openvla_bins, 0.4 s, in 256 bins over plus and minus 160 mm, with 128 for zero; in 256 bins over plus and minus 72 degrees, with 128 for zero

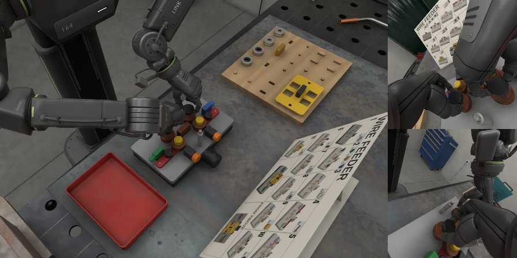R -70 -2 827, 1 57 82, 41 -75 52, 15, tips 13 21 104, 13 61 106, 6 37 54, -9 34 49, -18 34 43. L -15 -56 864, 0 58 81, -94 -27 20, 16, tips 12 -20 105, 13 -59 105, 5 -37 54, -8 -34 49, -18 -34 44. Base. Camera 778, 0 -58 -82

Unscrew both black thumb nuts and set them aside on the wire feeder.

128 128 129 127 170 187 71 128 123 128 128 133 129 128 128 129 129 127 129 128 128 128 127 128 128 128 169 187 66 128 133 128 128 125 128 128 128 128 128 129 128 128 128 128 128 128 128
